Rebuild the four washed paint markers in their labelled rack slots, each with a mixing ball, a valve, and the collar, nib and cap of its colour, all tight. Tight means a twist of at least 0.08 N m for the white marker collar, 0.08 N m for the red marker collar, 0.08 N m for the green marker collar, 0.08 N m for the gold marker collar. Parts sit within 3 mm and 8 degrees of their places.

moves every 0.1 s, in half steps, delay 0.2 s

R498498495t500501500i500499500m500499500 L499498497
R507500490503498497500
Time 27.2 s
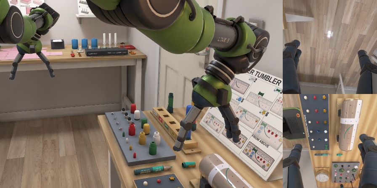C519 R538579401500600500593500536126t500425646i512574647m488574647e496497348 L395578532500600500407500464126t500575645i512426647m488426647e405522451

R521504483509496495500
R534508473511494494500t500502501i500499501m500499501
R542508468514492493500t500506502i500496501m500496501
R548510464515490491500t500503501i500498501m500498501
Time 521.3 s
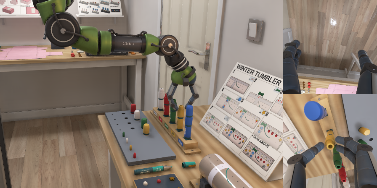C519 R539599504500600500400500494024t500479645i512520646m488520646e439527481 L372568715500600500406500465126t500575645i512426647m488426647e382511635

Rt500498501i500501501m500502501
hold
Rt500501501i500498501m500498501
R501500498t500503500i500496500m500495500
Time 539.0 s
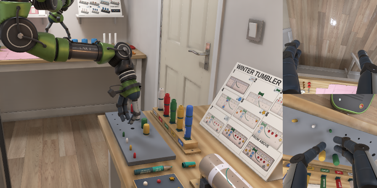C519 R489611500496600504436494577016t500483645i512516647m488516646e409530471 L372568715500600500406500465126t500575645i512426647m488426647e382511635

R493534495
R497532497
R499526497
R498522499
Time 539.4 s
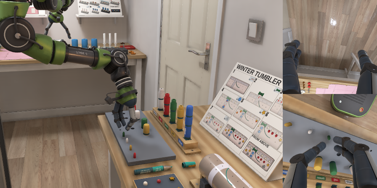C519 R487617500495600505433493574016t500482645i512516647m488516646e407530470 L372568715500600500406500465126t500575645i512426647m488426647e382511635

hold
hold
hold
hold
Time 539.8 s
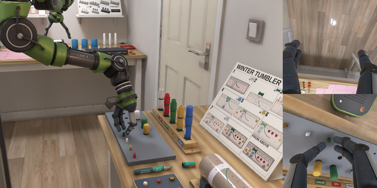C519 R487621500495600505433493574016t500482645i512516647m488516646e408530470 L372568715500600500406500465126t500575645i512426647m488426647e382511635

hold
hold
R499502497
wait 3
R501502498i500499500
R500504500t500503499i500497499m500497499
R502508501t500502500i500499500m500498500
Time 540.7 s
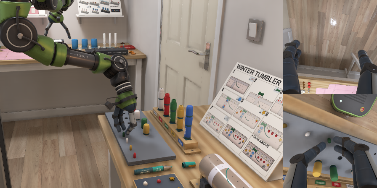C519 R487621500495600505433493574016t500482645i512516647m488516646e408530470 L372568715500600500406500465126t500575645i512426647m488426647e382511635

R500508500t500504499i500497499m500497499
R500508500t500501501i500500501m500499501
R500506500t500504499i500496499m500497499
R501504498t500499500i500501500m500501500
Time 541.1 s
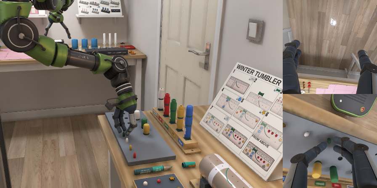C519 R487622500495600505433493574012t500485645i512514646m488514646e409530471 L372568715500600500406500465126t500575645i512426647m488426647e382511635

R501502498t500499500m500501500
Rt500498501i500502501m500501501
hold
hold
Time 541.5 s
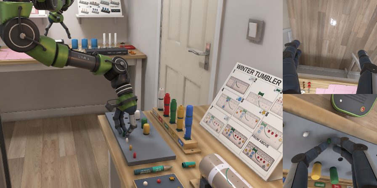C519 R487623500495600505433493574011t500485645i512514646m488514646e410530471 L372568715500600500406500465126t500575645i512426647m488426647e382511635

R497500497
Rt500504499i500496499m500497499
Rt500502500i500497500m500498500
Rt500503499i500497499m500497499
Rt500502500i500497500m500497500
Rt500504500i500495500m500496500
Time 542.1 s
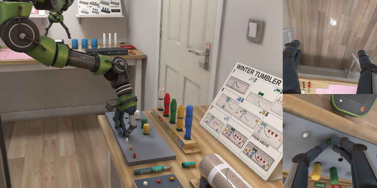C519 R487623500495600505433493574008t500487645i512512647m488512646e410530471 L372568715500600500406500465126t500575645i512426647m488426647e382511635

Rm500496500
Rt500504500i500495500m500496500
Rt500499500i500500499m500496500
Rt500502499i500497499m500499500
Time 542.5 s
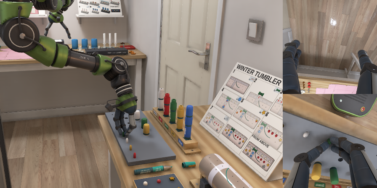C519 R487623500495600505433493574002t500490645i512509647m488508646e410530471 L372568715500600500406500465126t500575645i512426647m488426647e382511635

Rt500505498i500495498m500498499
hold
Ri500494498
Rm500499499
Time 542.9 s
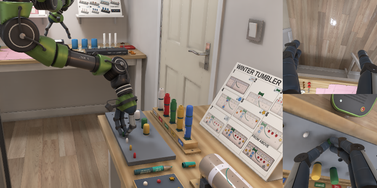C519 R487623500495600505433493574000t500491645i512509647m488506646e410530471 L372568715500600500406500465126t500575645i512426647m488426647e382511635

hold
hold
R499496497
R500490496
R500486496
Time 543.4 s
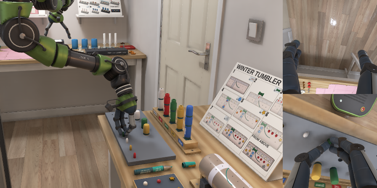C519 R487623500495600505433493574000t500491645i512509647m488504645e410530471 L372568715500600500406500465126t500575645i512426647m488426647e382511635

R499484497
R498482499
R498480499
R499482497
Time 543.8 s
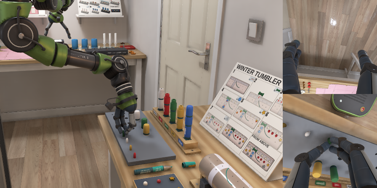C519 R487621500495600505433493574000t500491645i512509647m488504645e409530471 L372568715500600500406500465126t500575645i512426647m488426647e382511635

R499484497
hold
hold
hold
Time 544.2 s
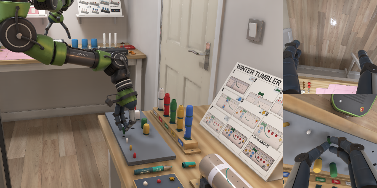C519 R487618500495600505433493574000t500491645i512509647m488504645e408530470 L372568715500600500406500465126t500575645i512426647m488426647e382511635

hold
R504492500
R508482501
R512472503
R514468504
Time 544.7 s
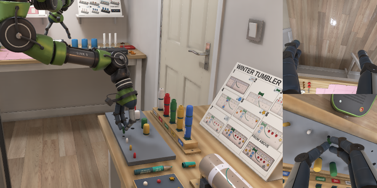C519 R487618500495600505433493574000t500491645i512509647m488504645e408530470 L372568715500600500406500465126t500575645i512426647m488426647e382511635

R521462507
R527460509501498503500
R536458513
R542458518502500505500
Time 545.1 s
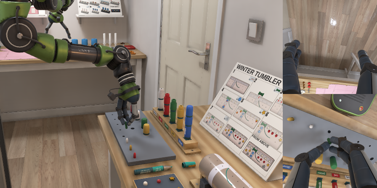C519 R490612501495600505433493574000t500491645i512509647m488504645e408530471 L372568715500600500406500465126t500575645i512426647m488426647e382511635

R548458520502500505500
R553458523501500507500
R557460524
R559460525500500504500
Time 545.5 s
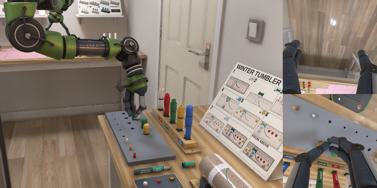C519 R497605504493600506433491573000t500491645i512509647m488504645e414531474 L372568715500600500406500465126t500575645i512426647m488426647e382511635

R559458525500500504500
R561458526501500507500i500493497
R561458526
R561460526502500505500
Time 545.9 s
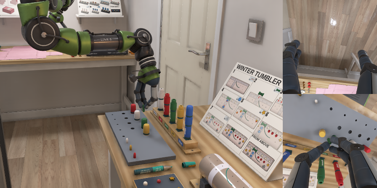C519 R507598509490599506433489573000t500491645i512509647m488504645e424530479 L372568715500600500406500465126t500575645i512426647m488426647e382511635

R559460525502500505500
R559464525502500505500
R559470525500500504500
R558480523500500504500
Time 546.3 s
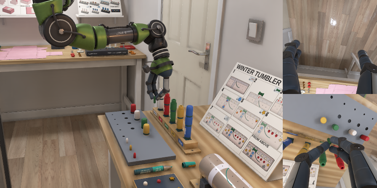C519 R517591514486599507433486573000t500491645i512509647m488504645e436528485 L372568715500600500406500465126t500575645i512426647m488426647e382511635

R554488521
R550494519501500503500
R545500517
R538504514
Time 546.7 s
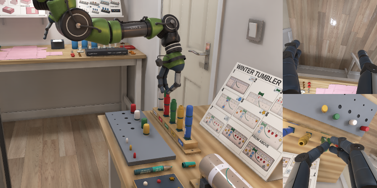C519 R528587519483598507434484573000t500491645i512509647m488504645e447524490 L372568715500600500406500465126t500575645i512426647m488426647e382511635

R527512509
R514516504
R504514500
R501506498
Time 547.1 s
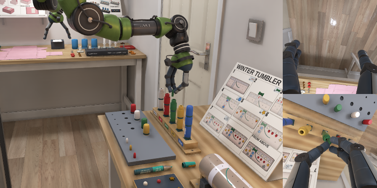C519 R535588522482598507434483573000t500491645i512509647m488504645e455520493 L372568715500600500406500465126t500575645i512426647m488426647e382511635

hold
hold
hold
R500502500
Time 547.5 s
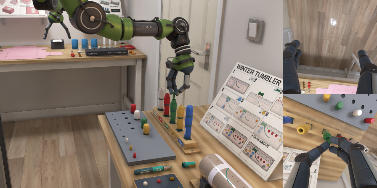C519 R535590522483598507434483573000t500491645i512509647m488504645e456519494 L372568715500600500406500465126t500575645i512426647m488426647e382511635

R502504501
R502504501
R503504499
hold
R499502497
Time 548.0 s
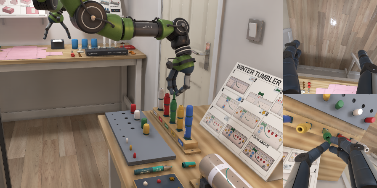C519 R536591522483598507434483573000t500491645i512509647m488504645e457519494 L372568715500600500406500465126t500575645i512426647m488426647e382511635

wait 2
R497500497
hold
R497500497
hold
R497502497
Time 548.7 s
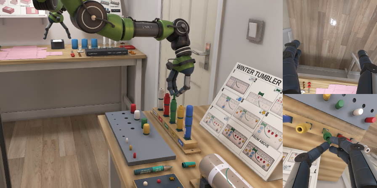C519 R536592522483598507434483573000t500491645i512509647m488504645e457519494 L372568715500600500406500465126t500575645i512426647m488426647e382511635

hold
R497504497
R497504497
hold
hold
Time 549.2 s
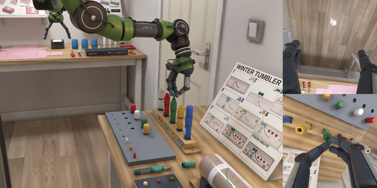C519 R536592522483598507434483573000t500491645i512509647m488504645e457519494 L372568715500600500406500465126t500575645i512426647m488426647e382511635

R499500497
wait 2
R499500497
R499504497
R499506497
R499508497
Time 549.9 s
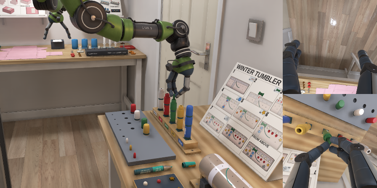C519 R536593522483598507434483573000t500491645i512509647m488504645e457519494 L372568715500600500406500465126t500575645i512426647m488426647e382511635

R499508497
R499508497
hold
hold
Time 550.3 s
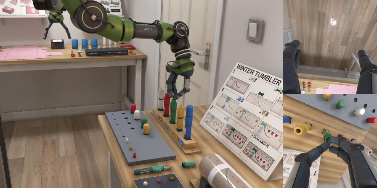C519 R536594522483598507434483573000t500491645i512509647m488504645e457519494 L372568715500600500406500465126t500575645i512426647m488426647e382511635

hold
Rt500502499i500496498
Rt500501500i500499500
Rt500498500i500502500m500502500
Rt500497500i500503500m500503500
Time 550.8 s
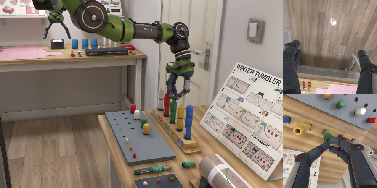C519 R536595522483598507434483573000t500491645i512509647m488504645e457519494 L372568715500600500406500465126t500575645i512426647m488426647e382511635

Rt500495500i500504500m500505500
hold
Ri500503500m500504501
Rt500498500m500504501
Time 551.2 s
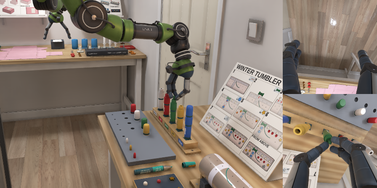C519 R536595522483598507434483573003t500489645i512512647m488507645e457519494 L372568715500600500406500465126t500575645i512426647m488426647e382511635

Rm500504501
R499496497m500503501
Rm500502501
R499496497m500502501
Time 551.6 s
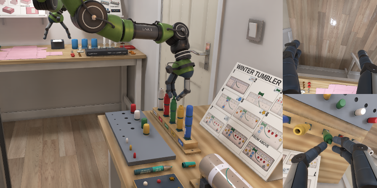C519 R536595522483598507434483573011t500485645i512514647m488512646e457519494 L372568715500600500406500465126t500575645i512426647m488426647e382511635

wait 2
R499496497
Rt500503500i500495499m500496500
R499496497t500504500i500494499m500495500
Rm500495500
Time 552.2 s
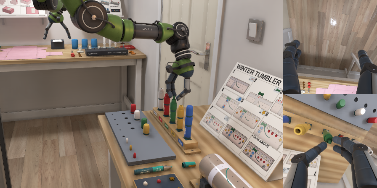C519 R536594522483598507434483573012t500485645i512515647m488514647e457519494 L372568715500600500406500465126t500575645i512426647m488426647e382511635

Rt500504500i500495500m500495500
Rt500504500i500496500m500495500
Rt500504500i500496500m500495500
Rt500502499i500498499m500498499
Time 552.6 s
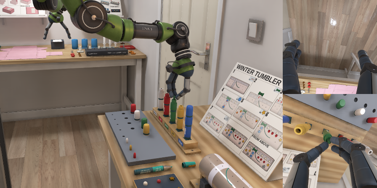C519 R536594522483598507434483573003t500489645i512509646m488509647e457519494 L372568715500600500406500465126t500575645i512426647m488426647e382511635

Rt500506497i500494497m500496498
Rt500510494i500490495m500494496
Rt500510494m500494496
Rt500510495i500489495m500494497
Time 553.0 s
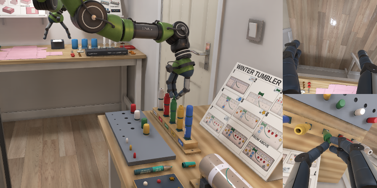C519 R536594522483598507434483573000t500491645i512508647m488505646e457519494 L372568715500600500406500465126t500575645i512426647m488426647e382511635

Rt500509496
hold
Rt500508497
hold
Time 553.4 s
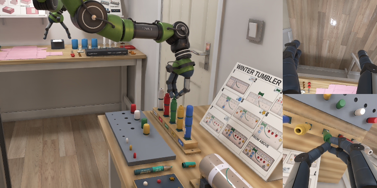C519 R536594522483598507434483573000t500493643i512508646m488501644e457519494 L372568715500600500406500465126t500575645i512426647m488426647e382511635

hold
hold
R499502497
R499504497
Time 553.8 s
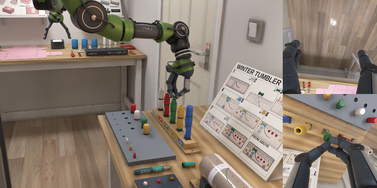C519 R536594522483598507434483573000t500493644i512508646m488501644e457519494 L372568715500600500406500465126t500575645i512426647m488426647e382511635

R498504499
R496504498
R496504498
R499504497
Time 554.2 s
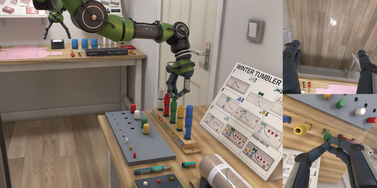C519 R536594522483598507434483573000t500493644i512508646m488501644e457518494 L372568715500600500406500465126t500575645i512426647m488426647e382511635

R499504497
hold
hold
R497504497
R497506497
R497508497i500488495
R497510497
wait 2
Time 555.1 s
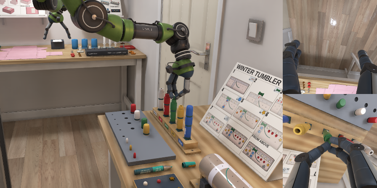C519 R536595522483598507434483573000t500493644i512508646m488501644e458518494 L372568715500600500406500465126t500575645i512426647m488426647e382511635

hold
R497506497t500504498i500493497m500498499
R496502498t500499500i500499500m500499500
Rt500498500i500501500m500502500
R496502498t500497500i500503500m500503500
R495496496t500497500i500503500m500504500
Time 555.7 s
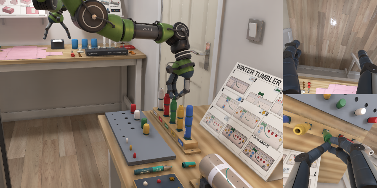C519 R536595522483598507434483573000t500493643i512509646m488501644e458518495 L372568715500600500406500465126t500575645i512426647m488426647e382511635

R495486496m500503500
R497478497
R498476495t500499501i500501500m500505501
Rt500498501i500501500m500506502
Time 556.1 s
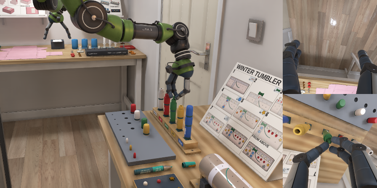C519 R536594522483598507434483573001t500490644i512512647m488505644e457519494 L372568715500600500406500465126t500575645i512426647m488426647e382511635

Rm500506502
Rt500498501
R501498498t500502501i500496500m500498501
Ri500495500
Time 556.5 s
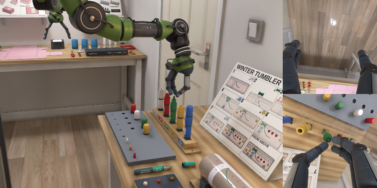C519 R535591522483598507434483573006t500488644i512512647m488510646e456519494 L372568715500600500406500465126t500575645i512426647m488426647e382511635

Rt500504500i500495500m500496500
Rt500505500i500495500m500495500
Ri500495500m500495500
Rt500501500i500499500m500499500
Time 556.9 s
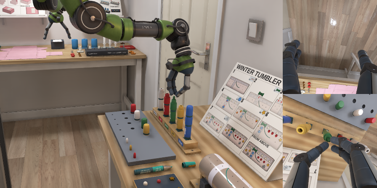C519 R536591522483598507434483573002t500490645i512509647m488509647e457519494 L372568715500600500406500465126t500575645i512426647m488426647e382511635

Rt500506498i500495498m500495498
Rt500513493i500489495m500490495
Rt500520489i500483492m500484492
Rt500519488i500484491m500484491
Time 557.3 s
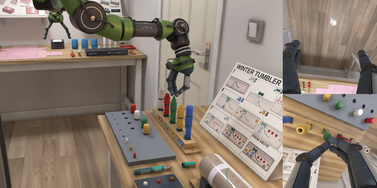C519 R536591522483598507434483573000t500493645i512505646m488505646e457519494 L372568715500600500406500465126t500575645i512426647m488426647e382511635

Ri500485492m500485492
Rt500517490
Rt500516491
R496500498
R494504498
R494506498
R496506498
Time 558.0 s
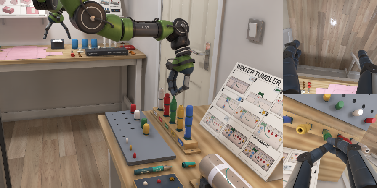C519 R536591522483598507434483573000t500498642i512501645m488501645e456519494 L372568715500600500406500465126t500575645i512426647m488426647e382511635

R497508497
R497512497
R497514497
R497516497
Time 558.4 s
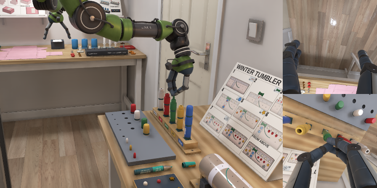C519 R535592522483598507434483573000t500499642i512501645m488502645e456519494 L372568715500600500406500465126t500575645i512426647m488426647e382511635

hold
hold
hold
hold
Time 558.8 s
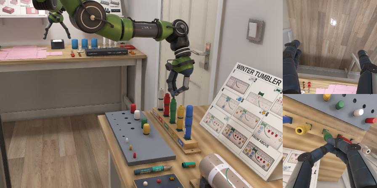C519 R535592522483598507434483573000t500501641i512501645m488501645e457519494 L372568715500600500406500465126t500575645i512426647m488426647e382511635

hold
Rt500512493
hold
R494514498
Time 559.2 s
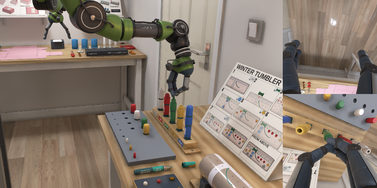C519 R536592522483598507434483573000t500502640i512501645m488501645e457519494 L372568715500600500406500465126t500575645i512426647m488426647e382511635

R494516498
hold
R494518498
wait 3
R494512498
R494506498
R494500498
R495496496t500511494i500487493m500487493
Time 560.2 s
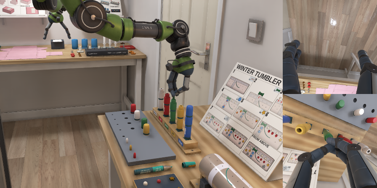C519 R536592522483598507434483573000t500502640i512501644m488501644e457519494 L372568715500600500406500465126t500575645i512426647m488426647e382511635

R497496497t500505497i500493496m500493496
R497496497t500493502i500505500m500505500
Rt500484504i500513502m500512502
Rt500485504i500513502m500513502
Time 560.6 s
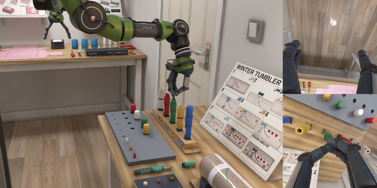C519 R536592522483598507434483573000t500501641i512501644m488501644e457519494 L372568715500600500406500465126t500575645i512426647m488426647e382511635

hold
Rt500494502
hold
R499500497
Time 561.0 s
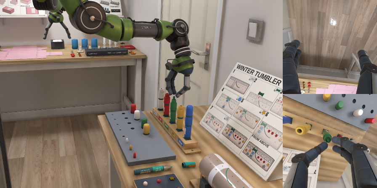C519 R535592522483598507434483573010t500486645i512513646m488513646e456519494 L372568715500600500406500465126t500575645i512426647m488426647e382511635

R499502497
R499506497
R499508497
R500510496
R500510496
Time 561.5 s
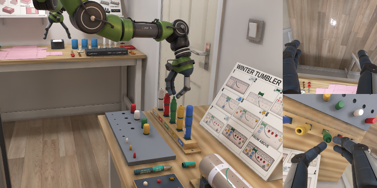C519 R535593522483598507434483573013t500485645i512514646m488515646e456519494 L372568715500600500406500465126t500575645i512426647m488426647e382511635

R499510497
hold
hold
hold
